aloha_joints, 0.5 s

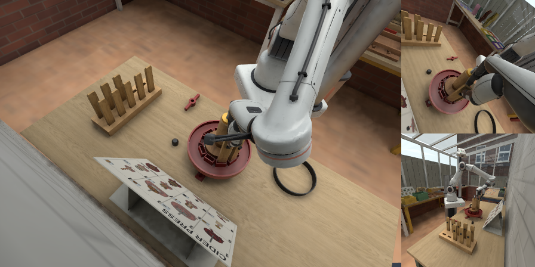R joints -57 22 94 -58 126 118, 349 322 251, 0 -5 -100, -22 -97 5, 0, tips 21 54 176, 23 81 178, 9 64 89, -14 61 80, -31 59 72. Torso joints 512. Base. Camera 549 617 783, -18 -51 -84, -98 20 8
[-1.003, 0.387, 1.648, -1.005, 2.199, 2.059, 0.00, 0.021, 0.054, 0.176, 0.023, 0.081, 0.178, 0.009, 0.064, 0.089, -0.014, 0.061, 0.080, -0.031, 0.059, 0.072, 0.512, 0.000, 0.000, 0.000]

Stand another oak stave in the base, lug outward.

[-1.004, 0.400, 1.662, -0.977, 2.157, 2.092, 0.00, 0.023, 0.067, 0.172, 0.025, 0.067, 0.173, 0.009, 0.064, 0.089, -0.014, 0.061, 0.079, -0.030, 0.059, 0.072, 0.512, 0.000, 0.000, 0.000]
